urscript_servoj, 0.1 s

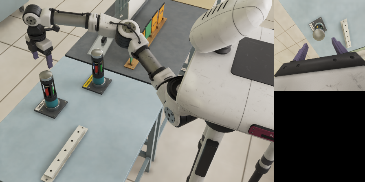R joints 37 111 -94 61 110 -97 130, 869 -58 309, 0 0 -100, -96 27 0, 80. Torso joints 673. Base. Camera 152 759 1205, 23 -66 -72, -93 -37 5
servoj([0.6443, 1.9325, -1.6391, 1.0599, 1.9205, -1.6877, 2.2638])
rq_move(70)
set_torso([0.673])
set_base([0.000, 0.000, 0.0000])

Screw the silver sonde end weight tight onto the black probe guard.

servoj([0.6350, 1.9421, -1.6309, 1.0377, 1.9219, -1.7085, 2.2554])
set_base([0.000, 0.000, 0.0001])
